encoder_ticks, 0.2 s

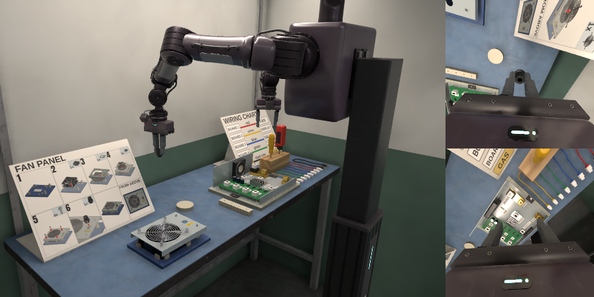R joints 108 60 -120 114 -73 3 7, 424 -275 277, 0 1 -100, -71 -70 -1, 70. L joints 96 26 -121 66 -65 16 52, 593 221 225, 0 0 -100, 99 17 0, 18. Torso joints 898. Base. Camera -387 1042 622, 60 -74 -29, -77 -64 3
3281,2732,684,3349,1216,2081,2133,70,3138,2345,670,2801,1305,2229,2636,18,898,0,0,2048

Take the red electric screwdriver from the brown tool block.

3284,2789,681,3287,1195,2085,2120,70,3139,2345,670,2800,1305,2229,2636,9,898,0,0,2048
